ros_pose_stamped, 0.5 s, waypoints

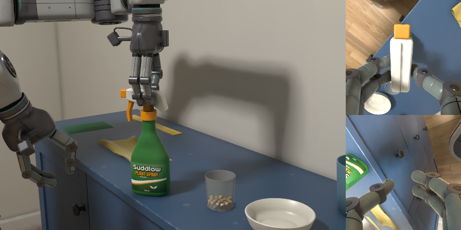R 358 48 877, 27 40 -87, -84 -34 -42, 24, tips 0 -21 145, 12 20 147, -12 20 146. L 515 158 1009, 0 -1 -100, 11 99 -1, 18, tips 0 15 145, 12 -20 146, -12 -20 146. Camera 762 -748 1191, -21 95 -23, 98 21 -2
right_pose: {position: {x: 0.3585, y: 0.0479, z: 0.8767}, orientation: {x: -0.818, y: 0.517, z: -0.006, w: 0.251}}
right_gripper: {position: 0.0238}
right_thumb: {thumb_x: 0.0000, thumb_y: -0.0212, thumb_z: 0.1453}
right_index: {index_x: 0.0115, index_y: 0.0195, index_z: 0.1466}
right_middle: {middle_x: -0.0115, middle_y: 0.0200, middle_z: 0.1463}
left_pose: {position: {x: 0.5152, y: 0.1577, z: 1.0092}, orientation: {x: 0.054, y: 0.999, z: -0.003, w: 0.000}}
left_gripper: {position: 0.0178}
left_thumb: {thumb_x: 0.0000, thumb_y: 0.0149, thumb_z: 0.1449}
left_index: {index_x: 0.0115, index_y: -0.0202, index_z: 0.1462}
left_middle: {middle_x: -0.0115, middle_y: -0.0198, middle_z: 0.1461}

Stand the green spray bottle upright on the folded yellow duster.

right_pose: {position: {x: 0.3584, y: 0.0479, z: 0.8768}, orientation: {x: -0.818, y: 0.517, z: -0.006, w: 0.251}}
right_gripper: {position: 0.0237}
right_thumb: {thumb_x: 0.0000, thumb_y: -0.0218, thumb_z: 0.1453}
right_index: {index_x: 0.0115, index_y: 0.0198, index_z: 0.1467}
right_middle: {middle_x: -0.0115, middle_y: 0.0206, middle_z: 0.1460}
left_pose: {position: {x: 0.5148, y: 0.1570, z: 1.0454}, orientation: {x: 0.054, y: 0.999, z: -0.003, w: 0.001}}
left_gripper: {position: 0.0029}
left_thumb: {thumb_x: 0.0000, thumb_y: -0.0097, thumb_z: 0.1318}
left_index: {index_x: 0.0115, index_y: -0.0001, index_z: 0.1384}
left_middle: {middle_x: -0.0115, middle_y: -0.0001, middle_z: 0.1383}
